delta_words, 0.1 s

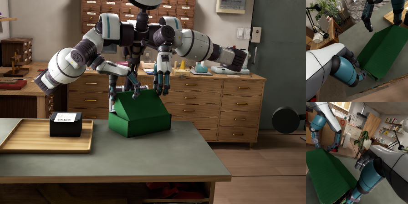R -87 334 1436, 33 94 10, 91 -29 -30, 84, tips 21 -13 152, 30 91 155, 6 92 155. L 52 334 1593, -4 98 17, -20 -17 96, 23, tips 42 -45 148, 30 -88 154, 6 -89 155. Base. Camera 1361, 1 24 97, 100 -6 0

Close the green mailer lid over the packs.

R left 1 up 6 near 5 tipaway 0 close 5t501505501i500500500m500500500 L down 2 away 1 tipaway 0 open 14t481516505i500500500 B500500500
